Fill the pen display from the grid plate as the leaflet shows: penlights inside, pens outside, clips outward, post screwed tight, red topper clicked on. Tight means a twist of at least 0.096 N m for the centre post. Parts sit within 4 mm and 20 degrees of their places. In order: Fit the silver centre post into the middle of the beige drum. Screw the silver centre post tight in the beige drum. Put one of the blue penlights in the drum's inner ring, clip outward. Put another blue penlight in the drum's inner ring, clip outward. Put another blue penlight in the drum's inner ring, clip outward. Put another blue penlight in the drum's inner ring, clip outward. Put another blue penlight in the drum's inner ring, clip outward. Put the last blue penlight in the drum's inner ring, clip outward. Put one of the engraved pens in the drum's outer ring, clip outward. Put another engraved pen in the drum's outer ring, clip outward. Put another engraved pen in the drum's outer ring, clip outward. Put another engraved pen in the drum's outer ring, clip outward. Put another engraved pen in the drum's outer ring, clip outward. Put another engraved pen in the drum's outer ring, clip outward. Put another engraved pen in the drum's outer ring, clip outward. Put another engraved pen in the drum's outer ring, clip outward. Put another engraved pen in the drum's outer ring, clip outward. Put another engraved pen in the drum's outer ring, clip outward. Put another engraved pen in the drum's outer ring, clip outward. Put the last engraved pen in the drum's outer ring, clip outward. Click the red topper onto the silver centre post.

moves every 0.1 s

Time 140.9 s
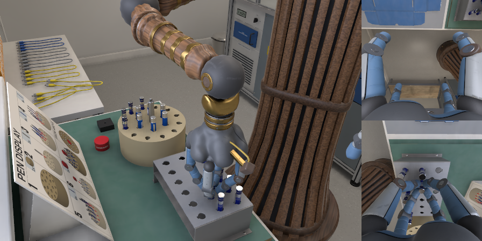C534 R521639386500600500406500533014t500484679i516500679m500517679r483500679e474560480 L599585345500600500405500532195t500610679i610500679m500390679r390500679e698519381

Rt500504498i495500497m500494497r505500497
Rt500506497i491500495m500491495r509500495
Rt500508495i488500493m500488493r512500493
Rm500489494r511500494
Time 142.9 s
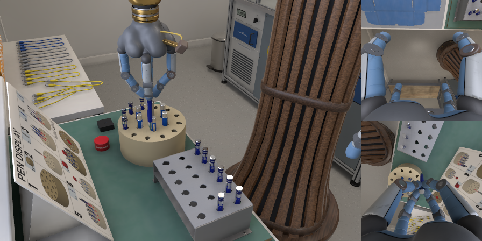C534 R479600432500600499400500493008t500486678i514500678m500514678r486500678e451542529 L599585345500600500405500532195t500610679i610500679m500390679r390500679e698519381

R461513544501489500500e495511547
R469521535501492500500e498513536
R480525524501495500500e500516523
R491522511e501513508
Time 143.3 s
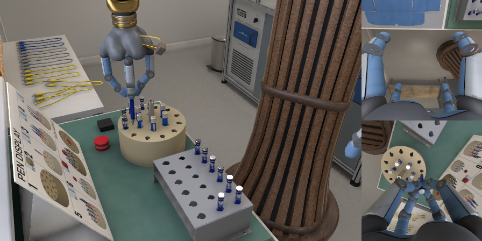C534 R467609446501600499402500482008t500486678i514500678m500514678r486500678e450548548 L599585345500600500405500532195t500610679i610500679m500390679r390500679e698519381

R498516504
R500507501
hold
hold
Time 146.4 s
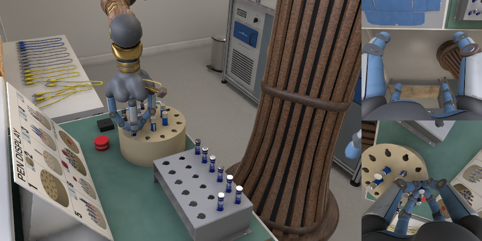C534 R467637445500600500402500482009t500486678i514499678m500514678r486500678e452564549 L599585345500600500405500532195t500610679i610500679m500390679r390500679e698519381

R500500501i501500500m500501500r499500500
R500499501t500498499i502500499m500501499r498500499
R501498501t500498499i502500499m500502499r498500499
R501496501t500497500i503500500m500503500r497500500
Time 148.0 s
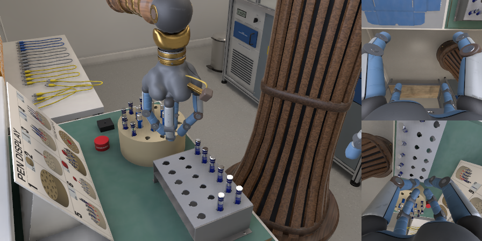C534 R499615408500600501401500511022t500479679i522500679m500521679r479500679e459552504 L599585345500600500405500532195t500610679i610500679m500390679r390500679e698519381

R543500452499511500500e529501444
R543503452499511500500e533501445
R540509454499510500500e535506450
R535517459498509501500e533509459
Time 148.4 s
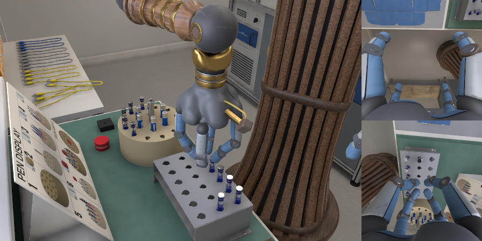C534 R518617386500600502404500528022t500479679i522500679m500521679r479500679e473553479 L599585345500600500405500532195t500610679i610500679m500390679r390500679e698519381

R526524471498506501500e527512470
R513527486e516515485
R504526496e507516496
R499523501e503514500
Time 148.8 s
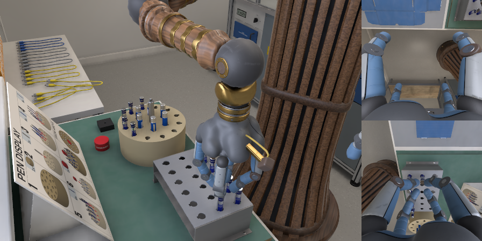C534 R525628377499600501406499533022t500479679i522500679m500521679r479500679e480558471 L599585345500600500405500532195t500610679i610500679m500390679r390500679e698519381

R499521502e502514502
R499520502e503512500
R499516501
R500510501
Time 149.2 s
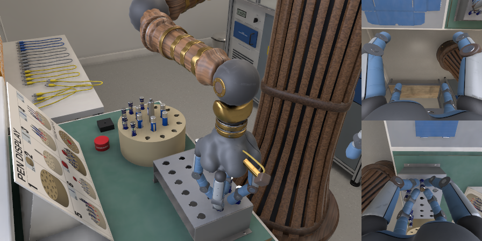C534 R525637377500600500406500533022t500479679i522500679m500521679r479500679e481562472 L599585345500600500405500532195t500610679i610500679m500390679r390500679e698519381

R499505502
R499501502
hold
hold
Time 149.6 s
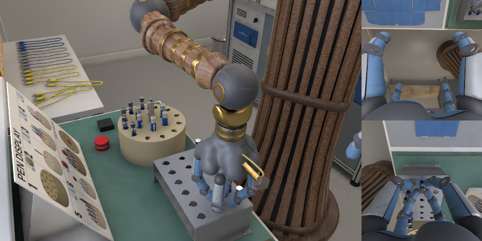C534 R525639377500600500405500533022t500479679i522500679m500521679r479500679e481563472 L599585345500600500405500532195t500610679i610500679m500390679r390500679e698519381

R500499501500501500500
hold
hold
hold
R499499502
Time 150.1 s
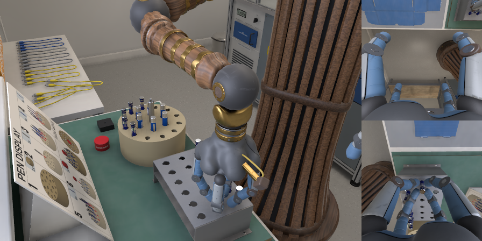C534 R525639377500600500406500534022t500479679i522500679m500521679r479500679e481563472 L599585345500600500405500532195t500610679i610500679m500390679r390500679e698519381

R498499503
hold
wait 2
Rt500505500i495500500m500495500r505500500
hold
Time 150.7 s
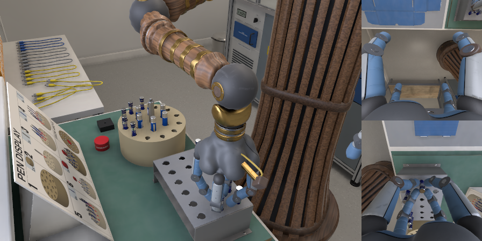C534 R525639377500600500406500533021t500479679i521500679m500521679r480500679e481563472 L599585345500600500405500532195t500610679i610500679m500390679r390500679e698519381

Rt500506500i494500500m500495500r505500500
hold
Rt500504498i494500497m500494497r505500497
Rt500506496i490500494m500490495r509500495
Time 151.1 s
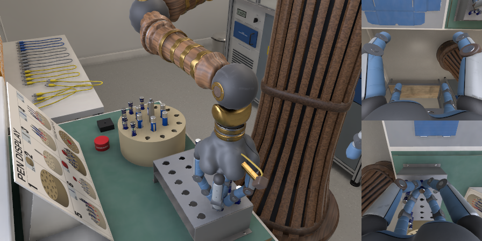C534 R525639377500600500406500533011t500485679i516500679m500516679r484500679e481563472 L599585345500600500405500532195t500610679i610500679m500390679r390500679e698519381

R500493501i491500495m500491495
R500482501i493500496r507500497
R500468502e499484497
R500456502i493500496e498477497
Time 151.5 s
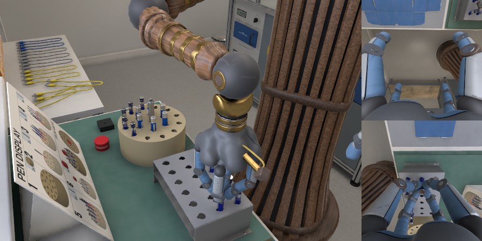C534 R525631377500600500406500533009t500486678i515500678m500514678r486500678e480559472 L599585345500600500405500532195t500610679i610500679m500390679r390500679e698519381

R499446503500499500500r507500496e498473497
R497440505500498499500t500506497i491500495m501491495r508500495e497469498
R489446516500494499500t500507497i490500495m501490495r510500495
R476459533501486500500t500507496m500489494
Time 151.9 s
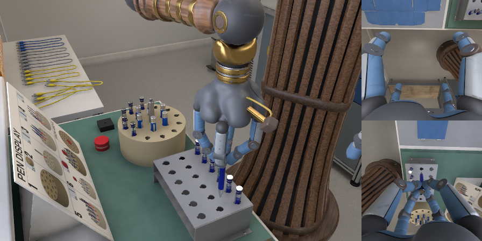C534 R523607380500600499404500529009t500486678i515500678m500514678r486500678e476547474 L599585345500600500405500532195t500610679i610500679m500390679r390500679e698519381

R466473545501480500500
R462485551501476500500i489500494e469497545
R461493553501475500500e470497549
R461498553501475499500e473502551
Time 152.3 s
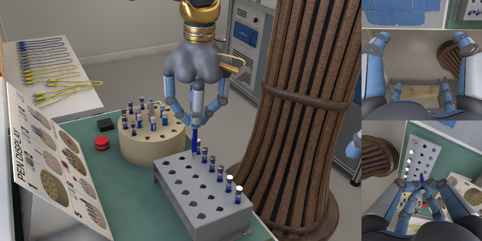C534 R507599401499600499400499495008t500486678i515500678m500514678r486500678e462544495 L599585345500600500405500532195t500610679i610500679m500390679r390500679e698518381

R461500553502475499500e477506551
R461499552501475500500e480503554
R462503552501475500500e482488557
R462507553501475500500e486486558
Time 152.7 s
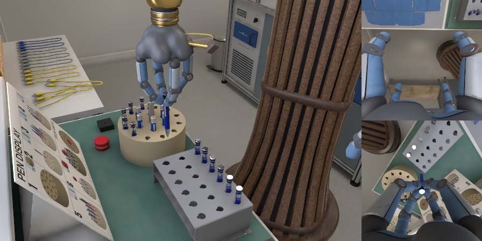C534 R490599424500600499409499457008t500486678i515500678m500514678r486500678e452543521 L599585345500600500405500532195t500610679i610500679m500390679r390500679e698519381

R465513549501478500500
R472520539501484500500
R482525526501490500500
R491523512501496500500
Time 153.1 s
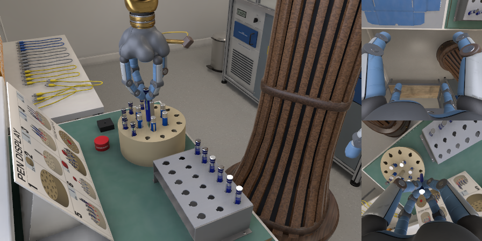C534 R478607441500600499424499436008t500486678i515500678m500514678r486500678e450547542 L599585345500600500405500532195t500610679i610500679m500390679r390500679e698519381

R499517504
hold
R502500501
R501499501
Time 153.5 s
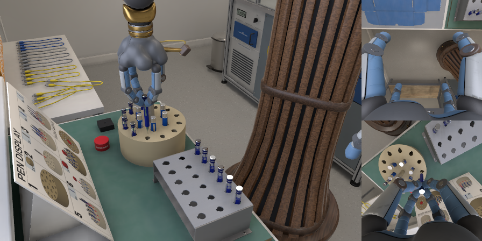C534 R477612442500600500424500435008t500486678i515500678m500514678r486500678e450550543 L599585345500600500405500532195t500610679i610500679m500390679r390500679e698518380

hold
R501502500e500498495
R501507500
R501511500
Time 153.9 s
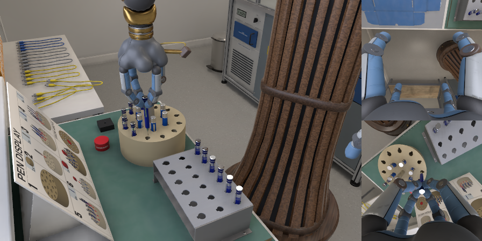C534 R477614442500600500424500435008t500486678i515500678m500514678r486500678e450550543 L599585345500600500405500532195t500610679i610500679m500390679r390500679e698519381

R501514500
R501519501t500506497i490500494m501489494r510500494
R501524502
R501526502e502514499
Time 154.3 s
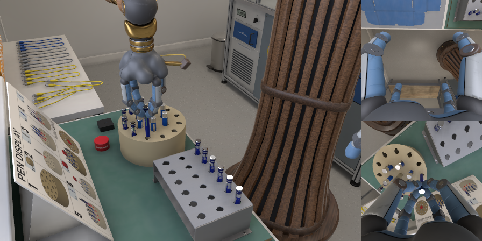C534 R477622442500600500424500435008t500486678i515500678m500514678r487499678e450555543 L599585345500600500405500532195t500610679i610500679m500390679r390500679e698519381

R501527502e502513498
R501524501
R501519501
R501513501
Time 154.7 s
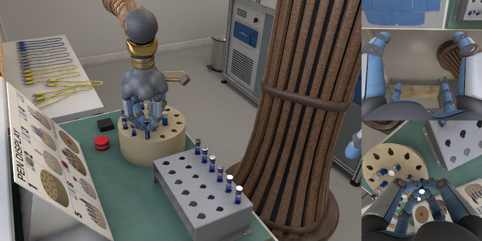C534 R477633442500600500424500435008t500486678i515500678m500514678r487499678e451561543 L599585345500600500405500532195t500610679i610500679m500390679r390500679e698519381

R501510501
R501506501
hold
hold
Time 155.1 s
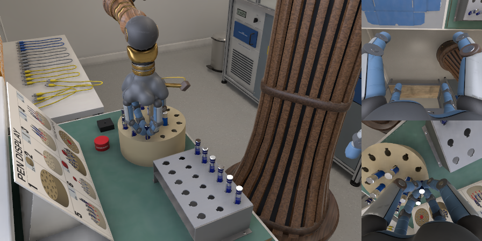C534 R478637442500600500424500435008t500486678i515500678m500514678r487499678e452563544 L599585345500600500405500532195t500610679i610500679m500390679r390500679e698519381

hold
hold
hold
R501499500
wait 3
Rt500504498i495500497m500495497r505500497
R501500501t500501500i499500500m500499500r501500500
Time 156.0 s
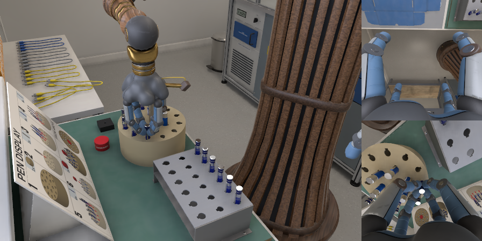C534 R478637442500600500424500435009t500485678i515500678m500514678r486499678e452563543 L599585345500600500405500532195t500610679i610500679m500390679r390500679e698519381

Rt500499500i501500500m500501500r499500500
R501498501t500498500i502500500m500502500r498500500
R501497501t500498499i502500499m500502499r498500499
R501495501t500497500i503500500m500503500r497500500
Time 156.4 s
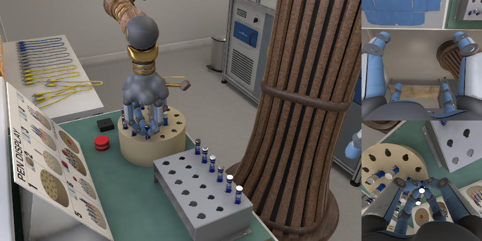C534 R478636442500600500424500435013t500483678i517500678m500516678r484499677e452563543 L599585345500600500405500532195t500610679i610500679m500390679r390500679e698519381

R501487500t500496500i503500500m500504500r496500500
R501477500e498486495
R505465499500505500500i502500500m500503500r497500500e497479493
R512459497500512500500m500502501r498500501
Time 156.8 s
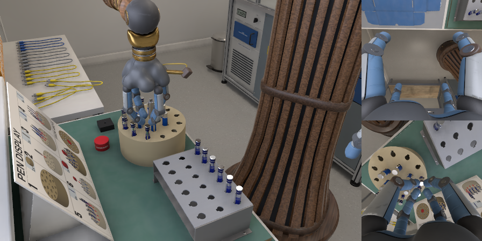C534 R479624441500600500420500440021t500480678i520500678m500520678r480499678e451557543 L599585345500600500405500532195t500610679i610500679m500390679r390500679e698519381

R525466491500522500500t500499501i502500501r498500501
R537477486500530500500
R543487484501533500500t500499500e504498463
R546496483501534499500e506501461
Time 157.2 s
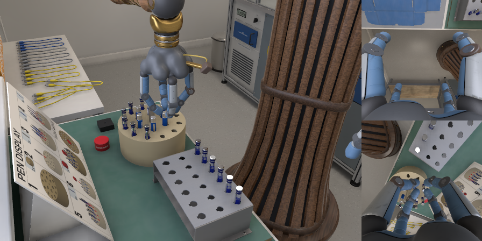C534 R495615435500600500402500481023t500479679i521500679m500521679r479499679e451553531 L599585345500600500405500532195t500610679i610500679m500390679r390500679e698519381

R546502483500534500500e509507459
R544512485500534500500e510515464
R539522487499531499500e511519470
R524527492499520500500
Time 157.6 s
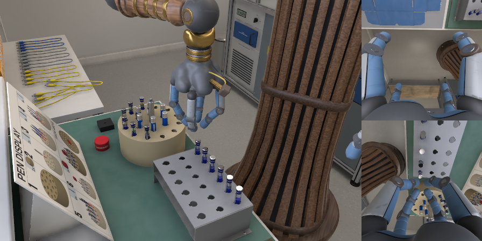C534 R513623428500600500404500529023t500478679i521500679m500521679r479499679e455558516 L599585345500600500405500532195t500610679i610500679m500390679r390500679e698519381

R510526498500509500500
R502523501
R500522501
R499519501499500500500
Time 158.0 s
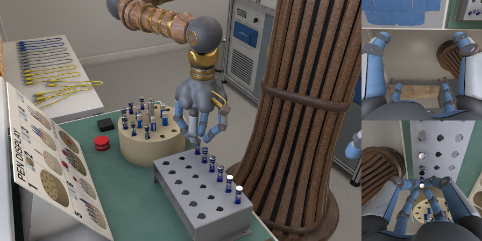C534 R514633427500600501406499533023t500478679i521500679m500521679r479499679e457565514 L599585345500600500405500532195t500610679i610500679m500390679r390500679e698519381

R500517501e501508502
R500513501
R500508502
hold
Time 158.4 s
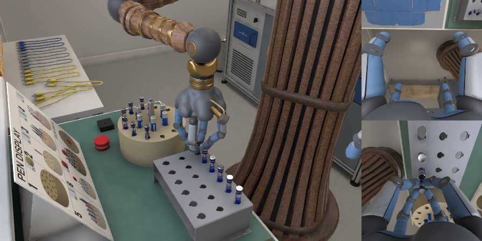C534 R514639427500600500406500533023t500478679i521500679m500521679r479499679e458568515 L599585345500600500405500532195t500610679i610500679m500390679r390500679e698519381

R500500501
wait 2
Rt500502500i497500500m500497500r502501500
Rt500505500i495500500m500495500r504501500
Ri494500500m500495500
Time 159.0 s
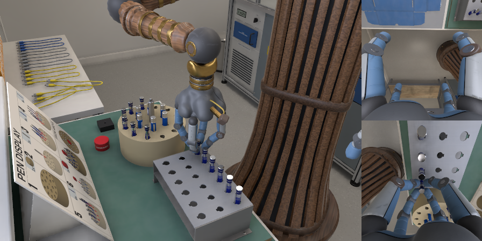C534 R514639427500600500406500533017t500481679i519500679m500518679r481500679e458568515 L599585345500600500405500532195t500610679i610500679m500390679r390500679e698519381

Rt500505500i494500499m500494499r505500500
Rt500504500r505500500
Rt500502499i496500498m500496498r503500498
Rt500504497i492500496m500492496r507500496
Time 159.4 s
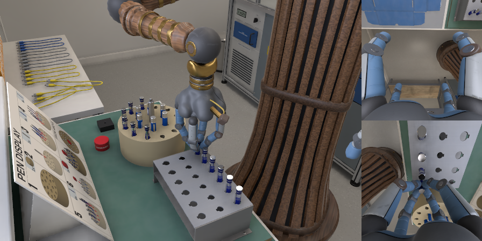C534 R514639427500600500406500533011t500484679i515500679m500515679r484500679e458568515 L599585345500600500405500532195t500610679i610500679m500390679r390500679e698519381

Rt500507495i487500493m500487493r511500493
R501497501i488500493m500488493r510500494
R501488501i489501494m500490494
R500475501i490501494
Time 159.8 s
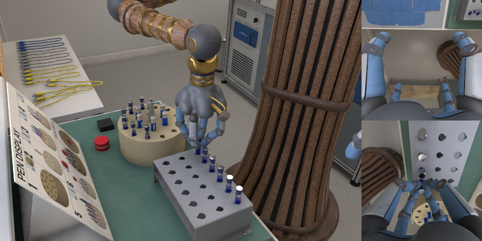C534 R514635427500600500406500533008t500485678i513499678m500513678r485500678e457568515 L599585345500600500405500532195t500610679i610500679m500390679r390500679e698519381

R500460501e496479496
R500450501e496472494
R499446502500496500500e497471494
R497448504501490500500e497472496
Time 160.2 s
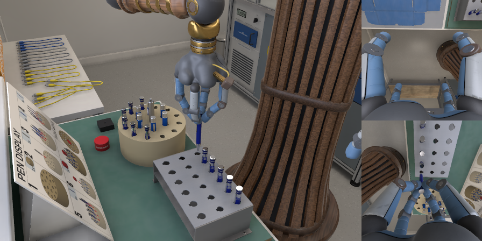C534 R514613428499600499404500529008t500485678i513499678m500513678r485500678e456556514 L599585345500600500405500532195t500610679i610500679m500390679r390500679e698519381

R489462508501477500500e495478506
R482476512501465499500e494486515
R478486515501460499500e494492519
R476492516500460500500e494498523
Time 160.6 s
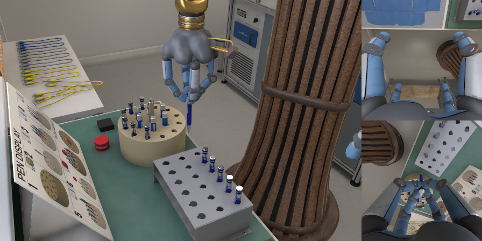C534 R506603433500600500403500476008t500485678i513499678m500513678r485500678e453549520 L599585345500600500405500532195t500610679i610500679m500390679r390500679e698519381

R475496516500460500500e495501523
R476499516500460500500e495495524
R476503516500461500500e495483525
R477506516500461501500e496487524
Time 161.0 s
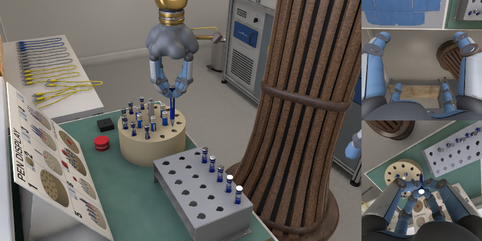C534 R495604440500600500434500425008t500485678i513500678m500513678r485500678e450545532 L599585345500600500405500532195t500610679i610500679m500390679r390500679e698519381

R478511516500461501500e497500523
R483515512501470500500
R491518507501484500500
R497515503500494501500
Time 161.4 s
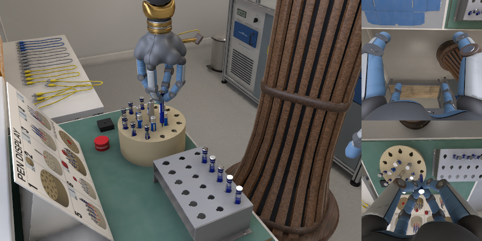C534 R488611444500600500467500406008t500485678i513499678m500513678r485500678e450548540 L599585345500600500405500532195t500610679i610500679m500390679r390500679e698519381

hold
hold
R502499501
R504504499r509499495
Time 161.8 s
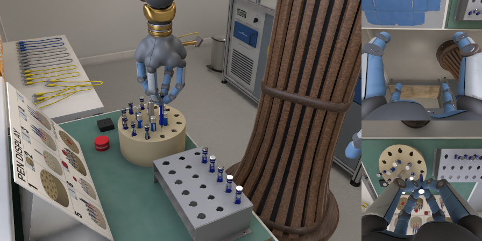C534 R489612444500600500467500406008t500485678i513499678m500513678r485500678e450548541 L599585345500600500405500532195t500610679i610500679m500390679r390500679e698519381

R505509498
R503513499
R501517500
R500522502e501511501
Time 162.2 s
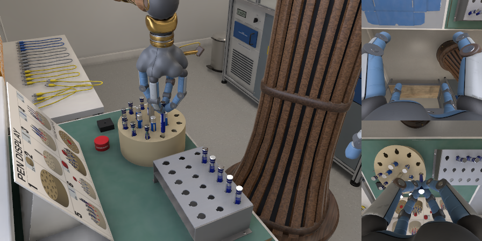C534 R489619443500600500467500406008t500485678i513499678m500513678r485500678e450552540 L599585345500600500405500532195t500610679i610500679m500390679r390500679e698519381

R499526502e502513500
R499527502e502516501
R499526502e502516501
R499521501e502514500
